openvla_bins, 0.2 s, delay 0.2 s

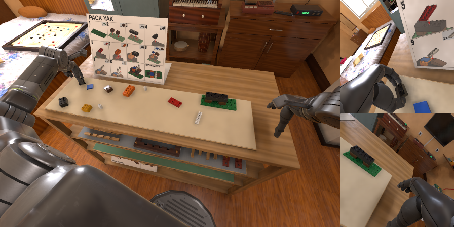R 358 19 494, 4 59 81, 24 -79 56, 96, tips 15 -12 123, 21 106 124, 4 106 125, -13 107 122, -28 104 102. L -483 -184 772, 3 59 81, 50 69 -53, 33, tips 15 -22 125, 24 -70 126, 6 -71 125, -10 -40 66, -21 -39 59. Base. Head 28 50. Camera 533, -3 -59 -81

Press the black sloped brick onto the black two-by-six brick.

128 128 128 128 128 128 255 128 128 128 128 128 128 128 128 128 128 128 128 128 128 128 128 129 128 128 128 128 34 129 119 125 127 130 126 128 127 126 128 128 126 128 128 126 128 128 128 128 128
